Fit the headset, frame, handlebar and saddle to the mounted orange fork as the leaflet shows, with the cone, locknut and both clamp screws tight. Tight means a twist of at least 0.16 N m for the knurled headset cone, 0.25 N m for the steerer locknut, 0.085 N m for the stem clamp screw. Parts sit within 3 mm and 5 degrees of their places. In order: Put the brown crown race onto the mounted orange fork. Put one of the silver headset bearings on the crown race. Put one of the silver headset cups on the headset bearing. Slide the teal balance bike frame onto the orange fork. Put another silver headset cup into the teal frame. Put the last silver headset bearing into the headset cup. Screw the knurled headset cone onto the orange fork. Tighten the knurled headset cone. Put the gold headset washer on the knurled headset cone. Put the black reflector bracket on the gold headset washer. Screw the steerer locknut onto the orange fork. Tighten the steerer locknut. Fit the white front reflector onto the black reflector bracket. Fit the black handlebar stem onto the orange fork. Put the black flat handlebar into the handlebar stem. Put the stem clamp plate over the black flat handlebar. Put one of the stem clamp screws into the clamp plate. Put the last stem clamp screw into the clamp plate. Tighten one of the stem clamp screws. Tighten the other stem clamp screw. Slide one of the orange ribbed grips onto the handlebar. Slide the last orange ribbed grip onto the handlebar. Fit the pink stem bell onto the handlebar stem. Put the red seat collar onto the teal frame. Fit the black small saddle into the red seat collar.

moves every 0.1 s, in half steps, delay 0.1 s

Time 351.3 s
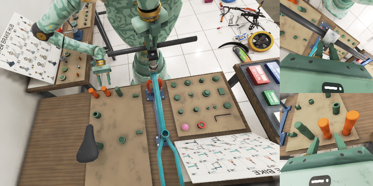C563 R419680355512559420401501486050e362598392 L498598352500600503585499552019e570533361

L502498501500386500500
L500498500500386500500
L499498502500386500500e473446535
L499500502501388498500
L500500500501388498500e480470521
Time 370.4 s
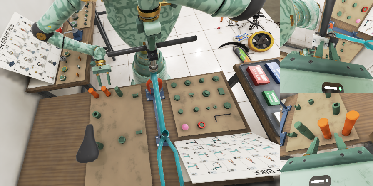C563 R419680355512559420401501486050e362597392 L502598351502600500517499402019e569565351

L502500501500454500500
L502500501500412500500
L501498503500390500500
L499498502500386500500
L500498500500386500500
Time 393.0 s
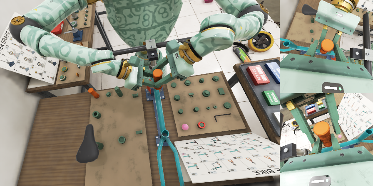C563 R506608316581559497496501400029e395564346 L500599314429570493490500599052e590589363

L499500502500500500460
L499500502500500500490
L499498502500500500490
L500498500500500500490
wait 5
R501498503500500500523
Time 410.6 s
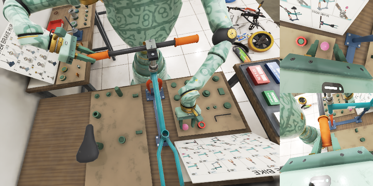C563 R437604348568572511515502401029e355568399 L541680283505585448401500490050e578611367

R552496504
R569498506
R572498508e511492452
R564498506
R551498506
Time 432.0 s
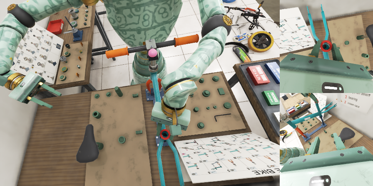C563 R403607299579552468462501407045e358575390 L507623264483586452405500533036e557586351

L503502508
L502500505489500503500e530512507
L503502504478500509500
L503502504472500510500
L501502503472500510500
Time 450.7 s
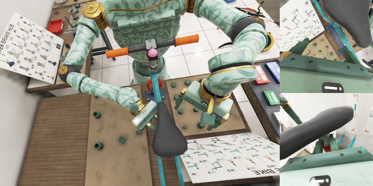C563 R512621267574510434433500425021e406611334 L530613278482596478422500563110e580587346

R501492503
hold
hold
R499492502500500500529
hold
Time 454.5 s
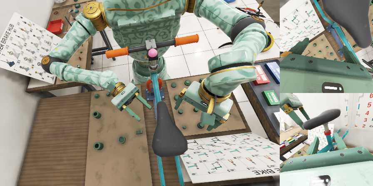C563 R491618286574510434433500426050e383608347 L530613278482596478422500563110e580587346

done
